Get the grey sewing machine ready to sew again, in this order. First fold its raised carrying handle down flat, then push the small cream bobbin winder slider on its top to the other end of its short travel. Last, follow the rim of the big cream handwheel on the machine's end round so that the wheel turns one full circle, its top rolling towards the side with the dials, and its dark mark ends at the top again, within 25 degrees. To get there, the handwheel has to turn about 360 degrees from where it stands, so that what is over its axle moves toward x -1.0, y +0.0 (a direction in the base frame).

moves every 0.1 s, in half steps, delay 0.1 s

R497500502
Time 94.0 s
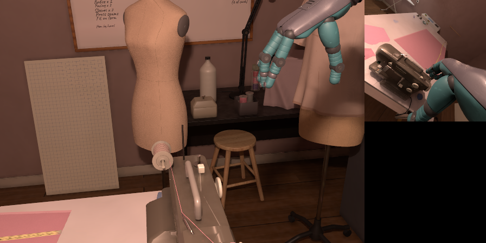C523 R549541387500600500401500489093t515490622i521603619m504605623r487605619l472601598e593507402

R482508499498498504500
R455520492497494512500
R430532487496492521500
R416540485494490525500
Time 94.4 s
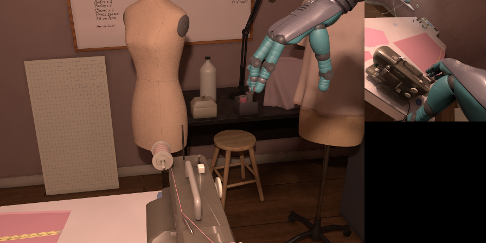C523 R540545385491600499402491485093t515490622i521603619m504605623r487605619l472602598e589513402

R409542486493490526500
R408544487493490529500
R406546488494490528500
R405546487493490526500
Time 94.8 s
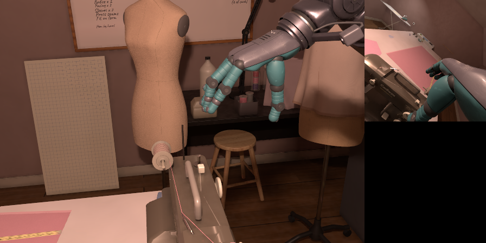C523 R520554381473596493407472478093t515490622i521603619m504605623r487605619l472602598e578526403

R412544489493492523500
R425540493495494519500
R452526495496496514500
R479510499498498507500
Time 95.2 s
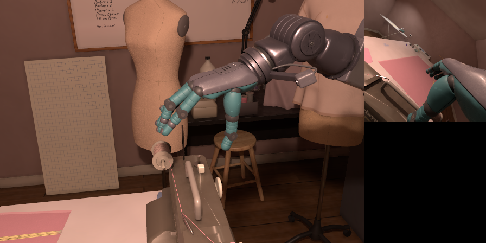C523 R504562379461591488412459475093t515490622i521603619m504605623r487605619l472602598e568538404

R494502502
hold
hold
hold
hold
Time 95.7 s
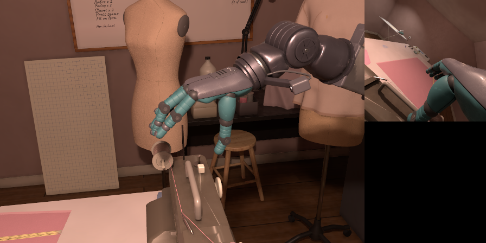C523 R503562379460591488413458474093t515490622i521603619m504605623r487605619l472602598e568538404

R497500505
hold
hold
R496504501
R481520502
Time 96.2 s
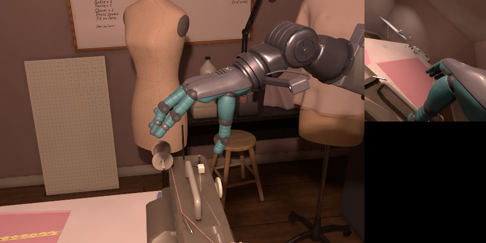C523 R503562379460591488413458474093t515490622i521603619m504605623r487605619l472602598e568538404

R464534503
R458534503
R462528500
R463516499
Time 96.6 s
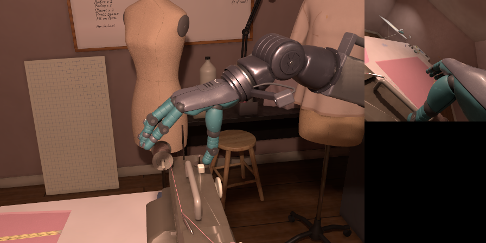C523 R497568379460591488413458474093t515490622i521603619m504605623r487605619l472602598e562543404

R466508499
R469504499
R469506499
R469510499
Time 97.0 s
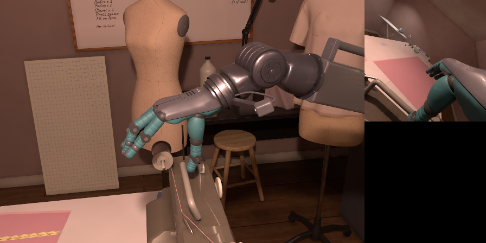C523 R489571378460591488413458474093t515490622i521603619m504605623r487605619l472602598e554545403

R473514501
R480518501
R486520501
R488518502t499502500
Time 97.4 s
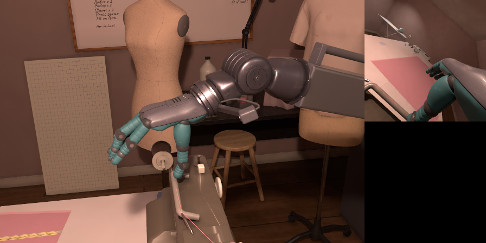C523 R484573378460591488413458474093t515489622i521603619m504605623r487605619l472602598e550547402

R493516501
R496514501
R494512502
R499500506
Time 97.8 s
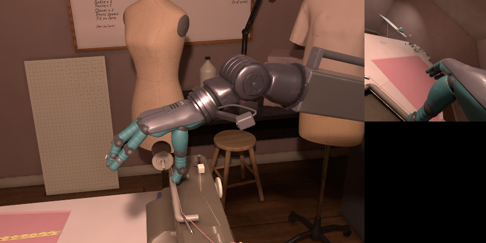C523 R484576378461591488412459474093t515489622i521603619m504605623r487605619l472602598e549549402

R512490511
R527482522t499502501
R543478532t500500501
R551484538t500499500
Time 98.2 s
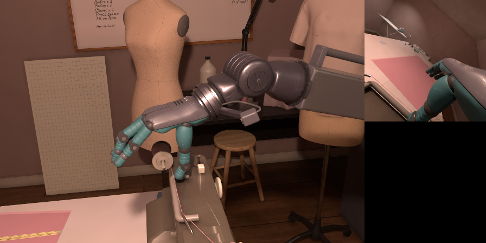C523 R487574380460591488413458474093t515491622i521603619m504605623r487605619l472602598e553547404

R552494540
R547504537
R538512531
R519510518
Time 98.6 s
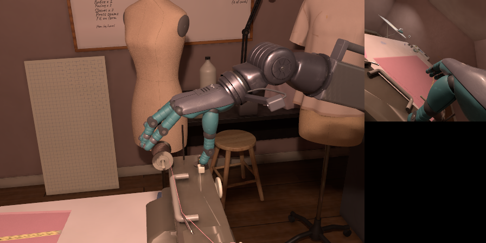C523 R498572388459591488413458474093t515490622i521603619m504605623r487605619l472602598e564547412

hold
hold
hold
R498512504
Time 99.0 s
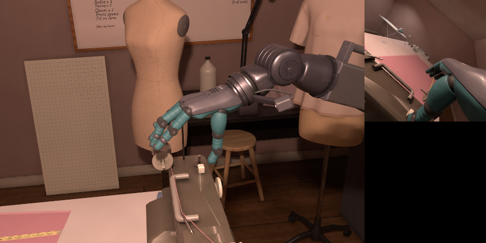C523 R501573390460591488413458474093t515490622i521603619m504605623r487605619l472602598e567548413

R495522507
R487520503
R479512499
R476506499
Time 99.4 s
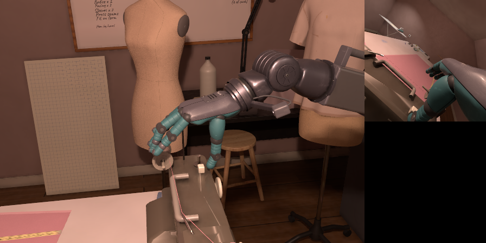C523 R499577390460591488413458474093t515490622i521603619m504605623r487605619l472602598e565551413

R476502499
R477500500
R480500501t501502500
R488498502
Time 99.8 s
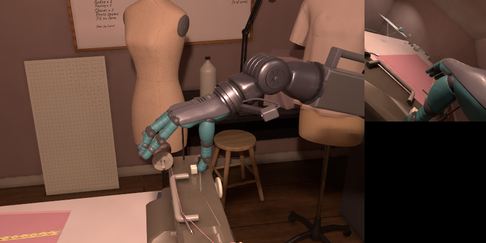C523 R495577390460591488413458474093t515489622i521603619m504605623r487605619l472602598e561551413

R495498504t500504501
R509494505t499505501
R522486511t499506502
R525476528493500495500t499505501
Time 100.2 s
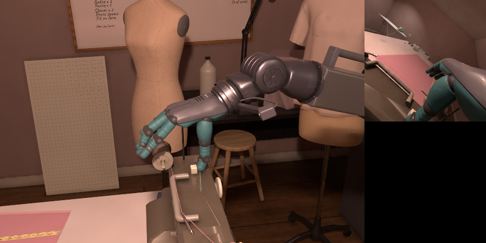C523 R495577390460591488413458474093t516488621i521603619m504605623r487605619l472602598e561550413

R520470548487498487500t499500500
R508472558482498481500
R498478561478500479500
R489484560477500478500t500499500
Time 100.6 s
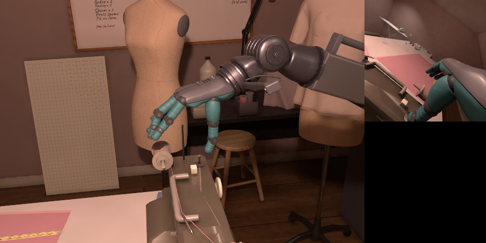C523 R500571398468592480410463477093t515491622i521603619m504605623r487605619l472602598e563544423

R487492557477498475500
R483504552477498475500
R482516548477500478500
R481528546477500478500
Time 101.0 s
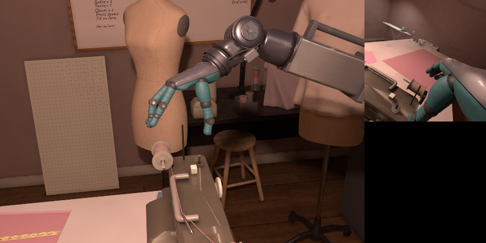C523 R498569410484592463405476482093t515490622i521603619m504605623r487605619l472602598e555540438

R477538544476500476500
R473548540477500475500
R473554537478498476500
R473558534477498478500
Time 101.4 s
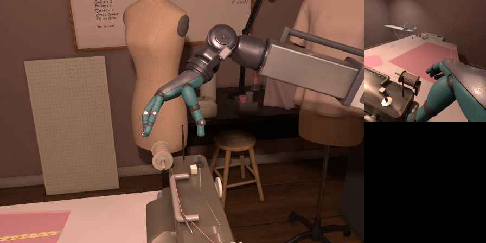C523 R493579419503584445401493484093t515490622i521603619m504605623r487605619l472602598e541549454

R474560531477500478500
R476556527480500478500
R481548521483500483500
R488528514490500490500
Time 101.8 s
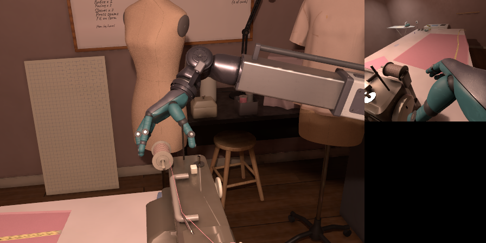C523 R489591425516572432402507484093t515490622i521603619m504605623r487605619l472602598e531562464

hold
hold
hold
hold
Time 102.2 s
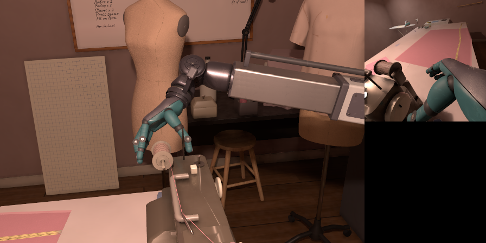C523 R488593426518569430402509483093t515490622i521603619m504605623r487605619l472602598e530563465

hold
R499500498
hold
hold
R500500500
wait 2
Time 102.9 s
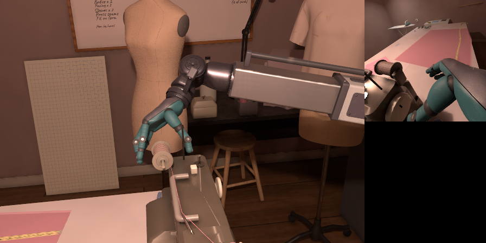C523 R488593426518569430402509483093t515490622i521603619m504605623r487605619l472602598e531563465

R499506480
R502512460
R501512463
R502508473
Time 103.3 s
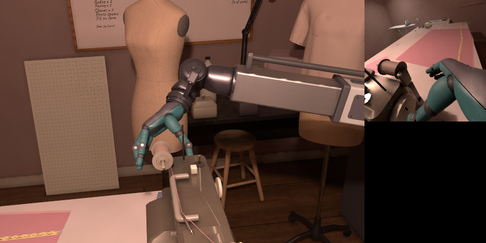C523 R488595420518569430402509483093t515490622i521603619m504605623r487605619l472602598e531564460

R501504479
R503504482
R507510487t504501500
R509516493t507503501
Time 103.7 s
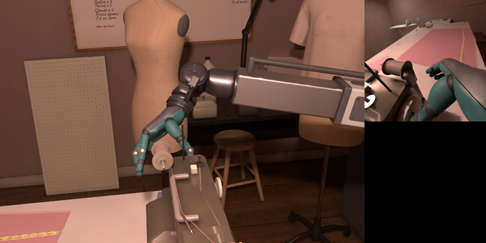C523 R489596417518569430402509483093t508488621i521603619m504605623r487605619l472602598e531565457

R506522495t510503501
R503524495t511503501
R499524493t512503502
R494524492t513503502
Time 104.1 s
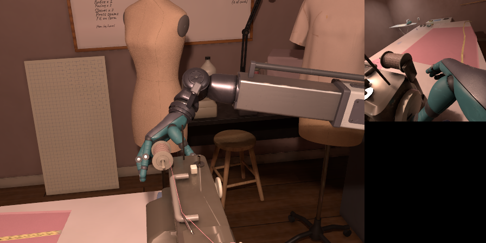C523 R490600417519569430402509482093t509489621i521603619m504605623r487605619l472602598e532569457

R490520490t514504502
R486518488t514505502
R481516489t515507502
R478512489t516508502
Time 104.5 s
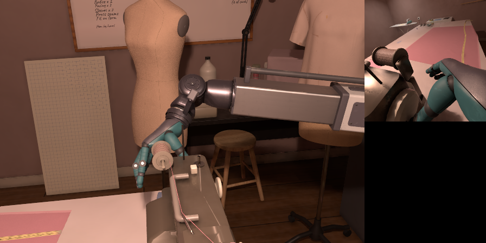C523 R488603417519569431402509481093t510486621i521603619m504605623r487605619l472602598e530572457

R476504489t516510502
R478498489t517510502
R481494489t518510502
R483490488t519509501
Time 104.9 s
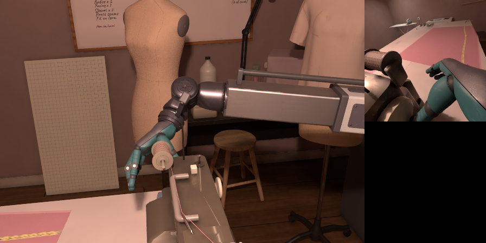C523 R483604417519569431402508481093t511489621i521603619m504605623r487605619l472602598e525572457

R486486488t519509501
R490482490t520508501
R494480489t521507501
R498480488t521505501
